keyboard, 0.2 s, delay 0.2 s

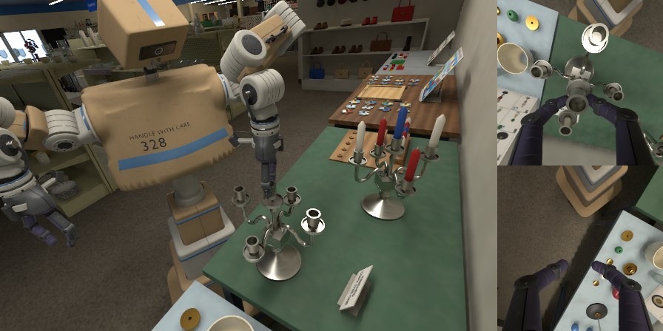R -474 376 369, 1 100 0, 98 -1 -20, 36, tips 0 -27 146, 0 26 146. L 11 358 472, 0 100 0, 24 0 97, 23, tips 0 16 145, 0 -23 146. Base. Camera 637, -6 53 85, 99 12 0

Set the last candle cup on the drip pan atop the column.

L> d2 f2 w1 x15
